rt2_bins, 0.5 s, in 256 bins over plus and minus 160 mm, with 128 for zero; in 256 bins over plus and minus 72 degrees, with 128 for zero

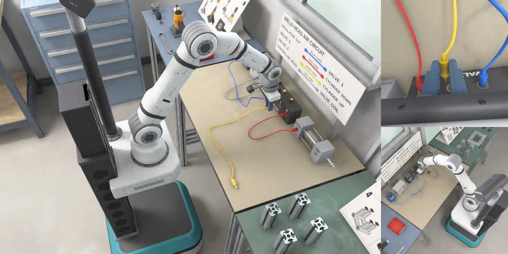R 629 19 64, 16 -2 -99, 5 100 -1, 13. Base. Camera -8 -802 1059, 20 62 -76, 95 -32 -1

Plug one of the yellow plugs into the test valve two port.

0 135 132 121 128 128 133 255 128 128 128
